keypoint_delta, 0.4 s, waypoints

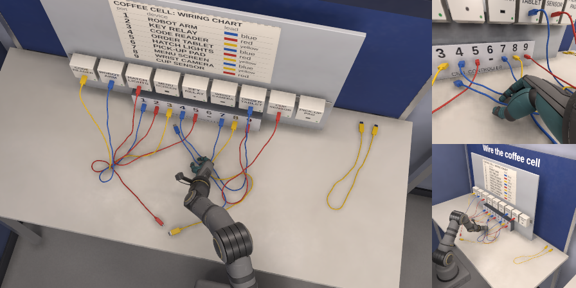R -67 1744 620, -45 71 55, 78 0 63, 7, tips 13 26 105, 13 53 105, 5 36 63. Base. Camera 1755, 0 93 37, 100 0 0

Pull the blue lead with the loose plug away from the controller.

R499501500505501504496501496t499505500i500496500m500500500
